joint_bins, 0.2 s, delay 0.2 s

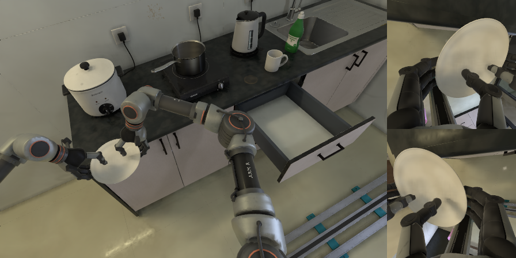R joints 86 30 -77 78 -82 84 -43, 611 -80 930, 2 37 -93, 0 -93 -37, 40, tips 0 -30 145, 23 29 147, 0 28 146, -23 28 147. L joints 93 29 -88 77 -74 76 -43, 611 60 930, 2 -37 -93, -1 -93 37, 40, tips 0 30 145, 23 -28 146, 0 -28 147, -23 -29 147. Torso joints 573. Base. Camera 93 -172 1605, 58 -20 -79, -44 -89 -9

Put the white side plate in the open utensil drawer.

127 137 129 156 127 127 147 51 128 128 128 128 128 128 128 128 128 128 128 128 129 137 129 154 125 126 146 51 128 128 128 128 128 128 128 128 128 128 128 128 125 128 128 128
